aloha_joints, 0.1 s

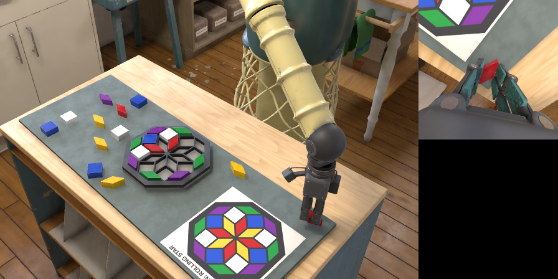R joints 116 -15 34 67 -29 -55 -42, 827 216 56, 0 0 -100, -100 3 0, 26. Torso joints 654. Base. Camera 1649 229 987, -71 -25 -66, -32 95 -1
[2.032, -0.255, 0.589, 1.166, -0.510, -0.961, -0.731, 0.24, 0.654, 0.000, 0.000, 0.000]

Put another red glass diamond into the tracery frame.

[2.077, -0.220, 0.600, 1.220, -0.512, -0.962, -0.760, 0.18, 0.654, 0.000, 0.000, 0.000]
